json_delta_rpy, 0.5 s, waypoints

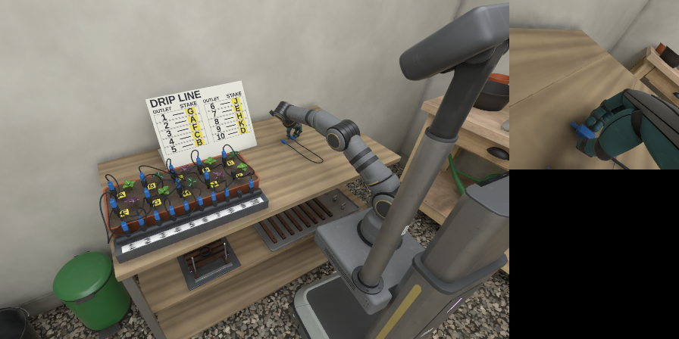R 646 27 848, 17 4 -98, 18 -98 0, 20, tips 13 23 104, 18 55 105, 3 56 105. Base. Camera -313 637 1544, 72 -31 -63, -39 -92 0

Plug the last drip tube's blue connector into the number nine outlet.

{"arm": {"position": {"x": 0.2, "y": 1.1, "z": -6.5}, "grip": 0.25, "thumb": {"thumb_x": 0.1, "thumb_y": -0.3, "thumb_z": 0.0}, "index": {"index_x": 0.0, "index_y": 0.1, "index_z": 0.0}, "middle": {"middle_x": 0.0, "middle_y": -0.3, "middle_z": -0.1}}, "base": {"forward": 0.0, "left": -0.1, "turn_left": 0.0}}
